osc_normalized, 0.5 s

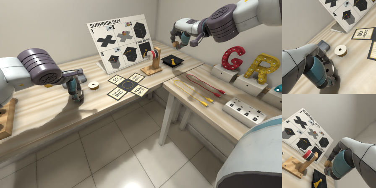R 618 -589 202, 46 -30 -84, 86 -8 50, 9, tips 22 38 153, 24 79 154, 9 56 78. L 777 -74 27, 0 0 -100, -94 34 0, 38, tips 22 -27 153, 30 -85 154, 6 -85 155. Camera 242 -52 436, 57 -46 -69, -63 -78 0

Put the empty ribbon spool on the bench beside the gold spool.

[0.000, 0.000, 0.000, 0.000, 0.000, 0.000, 1.00, 0.000, 0.000, 0.000, 0.000, 0.000, 0.000, 0.000, 0.000, 0.000, -0.007, -0.001, -0.042, 0.000, 0.000, 0.000, 0.61, 0.000, 0.000, 0.000, 0.000, 0.000, 0.000, 0.000, 0.000, 0.000]
